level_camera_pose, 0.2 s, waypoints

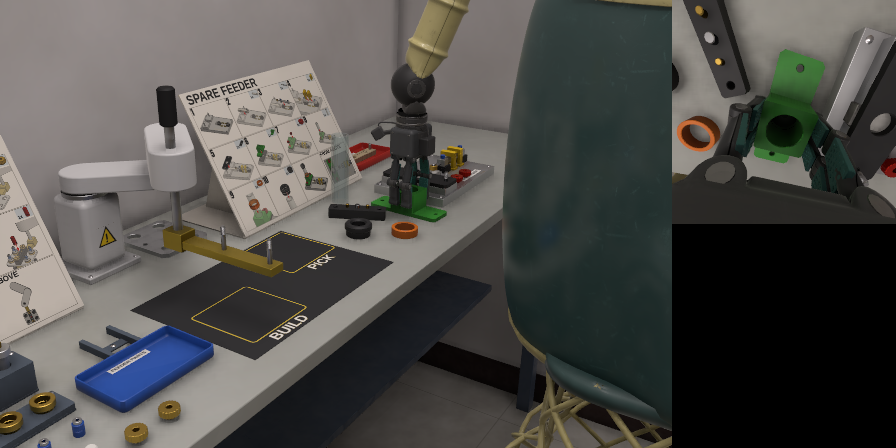R 151 561 1509, 0 100 0, 60 0 80, 56. Base. Camera 1449, 0 38 92, 100 0 0
R538640627500600500560500580056 B500500500

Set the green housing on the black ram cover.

R538638627500600500560500580044
